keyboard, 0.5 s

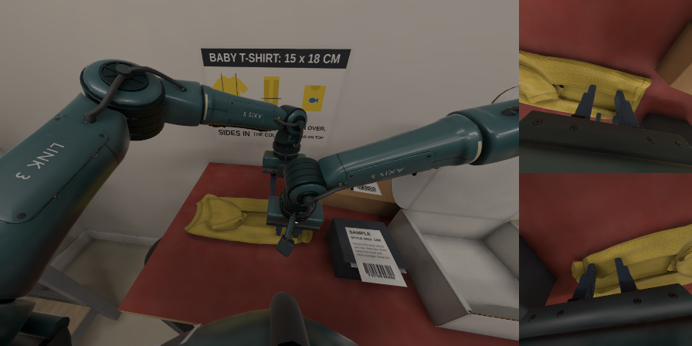R 72 388 257, -1 98 20, -99 -3 13, 33. L 60 355 363, -5 99 -15, 99 3 -13, 33. Base. Head 7 38. Camera 421, 0 61 79, 100 0 0

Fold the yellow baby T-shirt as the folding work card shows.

R> d19 f4 w3 L> d37 f16 s8
